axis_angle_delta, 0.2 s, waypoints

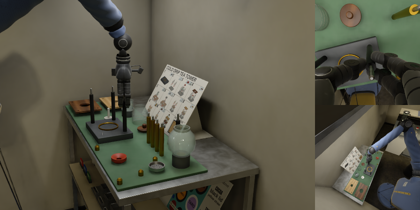R 714 -123 174, 0 1 -100, -13 -99 -1, 2, tips 0 -12 176, 15 15 178, -15 9 176. Base. Camera 482 -1605 643, 24 92 -31, 97 -25 1

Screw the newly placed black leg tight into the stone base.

position: 0.0 -0.1 0.1; rotation: 0.93 -0.34 0.11 0.1; gripper: 0.0; thumb: 0.0 1.6 -0.7; index: 0.0 -1.5 -0.6; middle: 0.0 -0.7 -0.2
base: 0.0 0.1 0.0
